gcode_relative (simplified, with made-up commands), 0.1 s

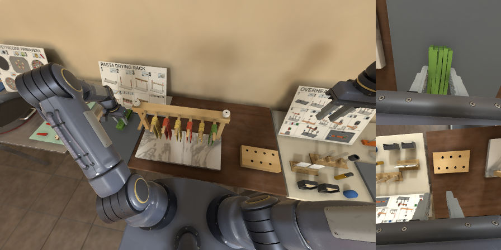R 386 -399 372, 0 0 -100, 0 100 0, 30. L 446 468 64, 0 0 -100, 2 100 0, 37. Base. Camera 42 11 732, 55 9 -83, 16 -99 0

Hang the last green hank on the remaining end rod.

T2 G91 G1 X-0.2 Y0.0 Z0.5 A0.0 B0.0 C0.0 S32.4
